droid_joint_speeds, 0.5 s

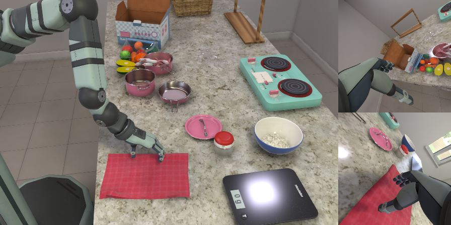R joints 142 57 -80 103 -44 21 -24, 161 -661 38, 1 -1 -100, 60 -80 1, 70, tips 13 -2 105, 17 80 106, 3 80 105, -11 81 102. L joints 157 -12 62 70 67 -39 -8, 473 -75 445, 0 0 -100, -100 0 0, 81, tips 13 10 103, 18 -89 104, 3 -89 105, -11 -90 102. Torso joints 836. Camera -316 -1137 741, 61 49 -63, 61 -79 -3

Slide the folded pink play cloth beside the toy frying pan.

[-0.04, 0.17, 0.16, -0.11, 0.11, 0.05, -0.04, 0.14, 0.000, 0.000, 0.000, 0.000, 0.000, 0.000, 0.000, 0.000, 0.000, 0.000, 0.000, 0.000, 0.00, -0.01, 0.00, -0.01, 0.00, 0.00, 0.00, 0.00, 0.000, 0.000, 0.000, 0.000, 0.000, 0.000, 0.000, 0.000, 0.000, 0.000, 0.000, 0.000, 0.000]
